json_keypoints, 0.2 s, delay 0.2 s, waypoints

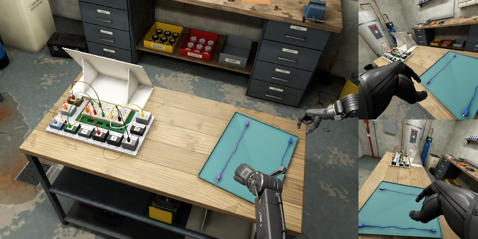R 575 -170 270, 0 42 -91, 100 1 0, 14, tips 12 21 104, 13 58 105, 5 37 62, -9 34 56, -18 33 50. L 576 172 269, 0 -43 -90, -100 0 0, 13, tips 13 -21 104, 13 -57 105, 6 -37 62, -8 -34 55, -18 -33 50. Base. Camera 324 783 1214, 48 -47 -74, -67 -74 5
{"right": {"points": [575.4, -220.1, 378.6, 558.5, -169.8, 269.6, 592.4, -169.5, 269.8], "thumb": [12.3, 20.9, 104.5], "index": [13.0, 58.1, 105.4], "middle": [5.3, 36.6, 61.9], "ring": [-8.7, 33.9, 55.6], "little": [-17.6, 32.5, 50.2]}, "left": {"points": [576.5, 223.0, 377.1, 559.4, 171.6, 268.7, 592.9, 171.6, 268.6], "thumb": [13.2, -21.1, 104.2], "index": [13.1, -57.4, 105.3], "middle": [5.6, -36.9, 62.5], "ring": [-8.2, -34.2, 55.2], "little": [-18.0, -32.5, 49.6]}, "base": [0.0, 0.0, 0.000]}

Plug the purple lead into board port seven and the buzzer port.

{"right": {"points": [576.6, -226.5, 376.6, 560.0, -175.0, 268.2, 593.1, -174.8, 268.3], "thumb": [12.5, 20.9, 104.5], "index": [12.9, 59.0, 105.5], "middle": [5.3, 36.8, 61.7], "ring": [-8.8, 33.9, 55.6], "little": [-17.3, 32.5, 50.3]}, "left": {"points": [577.0, 217.4, 377.4, 560.3, 166.4, 268.7, 594.2, 166.3, 268.9], "thumb": [13.4, -21.2, 104.1], "index": [13.2, -58.1, 104.5], "middle": [5.6, -36.1, 61.8], "ring": [-8.2, -34.4, 55.2], "little": [-17.9, -32.5, 49.6]}, "base": [41.2, -82.3, 0.097]}
